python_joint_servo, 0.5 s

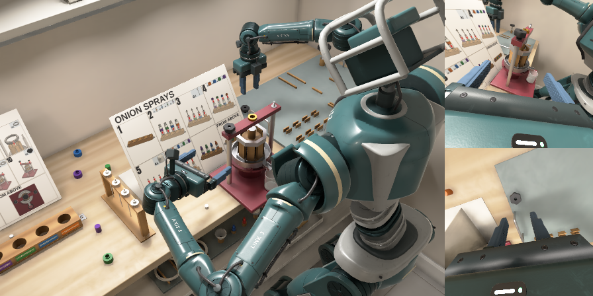R joints 100 13 -109 55 -72 83 43, 595 -107 126, -1 0 -100, -7 -100 0, 45. L joints 131 113 -135 119 -30 65 -82, 327 282 203, 25 -95 -21, -97 -25 0, 109. Torso joints 396. Base. Camera -398 806 1057, 58 -46 -67, -64 -77 -3
right.servo_j([1.747, 0.228, -1.904, 0.959, -1.253, 1.440, 0.751])
right.gripper.move(0.045)
left.servo_j([2.290, 1.971, -2.349, 2.072, -0.524, 1.136, -1.429])
left.gripper.move(0.109)
torso.move(0.396)
base.move(0.000, 0.000, 0.000)

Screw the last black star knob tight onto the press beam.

right.servo_j([1.598, 0.130, -1.921, 0.741, -1.290, 1.359, 0.647])
right.gripper.move(0.044)
